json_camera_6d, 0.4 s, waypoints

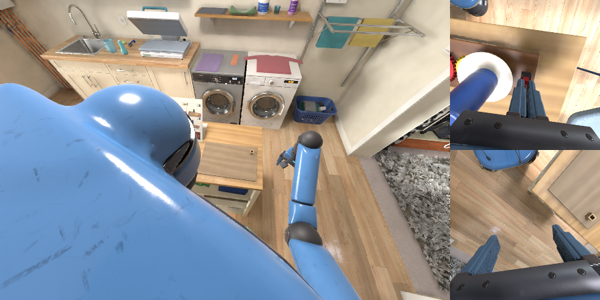R 303 93 721, 0 56 83, -67 -61 41, 94. L -507 26 944, 0 56 83, -98 -16 11, 6. Base. Camera 886, 0 -56 -83
{"right": {"position": [0.303, 0.093, 0.721], "rotation": [-0.738, 0.559, -0.377, -0.674, -0.611, 0.414], "gripper": 0.094}, "left": {"position": [-0.507, 0.026, 0.944], "rotation": [-0.196, 0.810, -0.553, -0.981, -0.164, 0.108], "gripper": 0.006}, "base": [0.000, 0.000, 0.000]}

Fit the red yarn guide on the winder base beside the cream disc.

{"right": {"position": [0.302, 0.093, 0.721], "rotation": [-0.738, 0.560, -0.377, -0.674, -0.611, 0.414], "gripper": 0.094}, "left": {"position": [-0.507, 0.029, 0.947], "rotation": [-0.187, 0.803, -0.567, -0.982, -0.154, 0.105], "gripper": 0.000}, "base": [0.000, 0.000, 0.000]}
